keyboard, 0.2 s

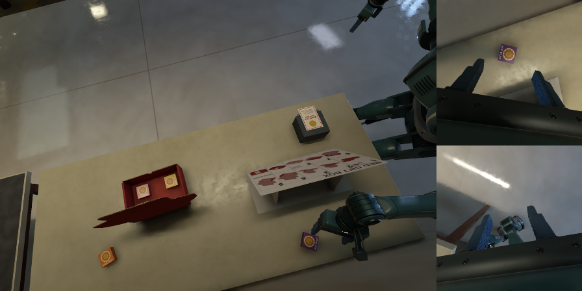R 605 818 937, -14 98 11, 63 0 78, 60. L 281 759 -19, -9 95 -31, -96 0 29, 82. Base. Camera 962, -9 93 37, 100 10 0

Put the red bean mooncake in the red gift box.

L> a11 f51 s11 i1 l1
